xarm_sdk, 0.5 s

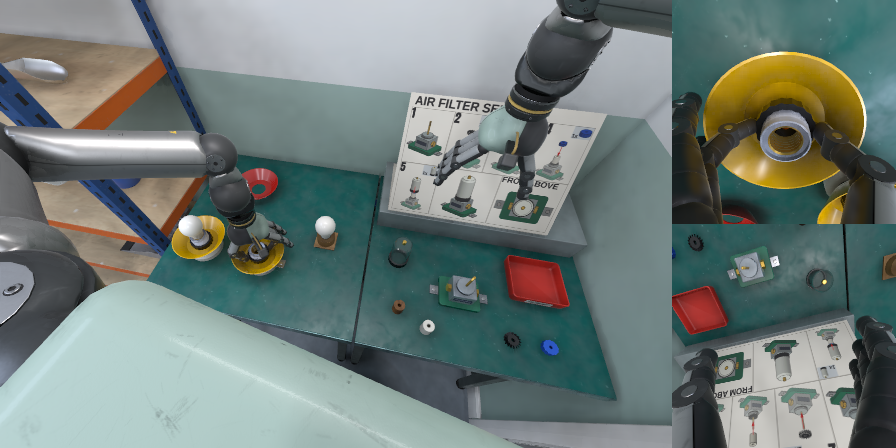R 557 -89 1113, 0 0 -100, 0 100 0, 126, tips 0 -75 145, 23 74 147, 0 74 147, -23 74 147. L 375 351 853, 0 0 -100, -79 61 0, 51, tips 0 37 145, 23 -81 144, 0 -32 146, -23 -82 144. Base. Camera 122 29 1492, 53 21 -82, 37 -93 0
right.set_servo_cartesian([556.6, -89.1, 1113.1, -179.8, -0.1, 180.0])
right.set_gripper_position(850)
right.move_thumb(0.0, -75.3, 145.1)
right.move_index(23.0, 73.7, 146.7)
right.move_middle(0.0, 73.7, 146.7)
right.move_ring(-23.0, 73.7, 146.7)
left.set_servo_cartesian([374.5, 351.0, 853.0, -179.9, 0.0, -127.6])
left.set_gripper_position(344)
left.move_thumb(0.0, 36.7, 145.0)
left.move_index(23.0, -81.2, 144.0)
left.move_middle(0.0, -32.1, 146.4)
left.move_ring(-23.0, -81.8, 144.0)
base.move(0.0, 0.0, 0.0)

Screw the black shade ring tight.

right.set_servo_cartesian([556.5, -89.4, 1113.0, -179.9, -0.2, 180.0])
right.move_index(23.0, 73.6, 146.8)
right.move_middle(0.0, 73.6, 146.8)
right.move_ring(-23.0, 73.6, 146.8)
left.set_servo_cartesian([373.4, 349.9, 852.8, -179.9, -0.2, -175.3])
left.set_gripper_position(246)
left.move_thumb(0.0, 27.1, 143.8)
left.move_index(23.0, -79.9, 144.6)
left.move_middle(0.0, -19.1, 144.2)
left.move_ring(-23.0, -78.1, 145.2)
base.move(0.1, -0.1, 0.0)
